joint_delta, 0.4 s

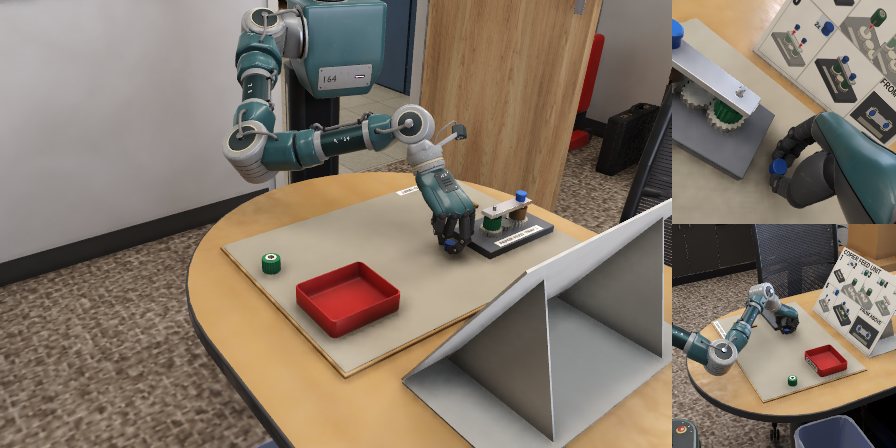R joints 59 19 -60 91 34 -80 42, 616 43 26, 0 0 -100, 96 28 0, 13, tips 14 32 124, 24 60 126, 7 59 125, -11 43 56, -22 42 51. Torso joints 530. Base. Camera 1387 -448 566, -82 29 -49, 32 95 1

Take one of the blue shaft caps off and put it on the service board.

R500500500500500500500504t500497500i500503500m500503500r500500500l500500500 B500500500
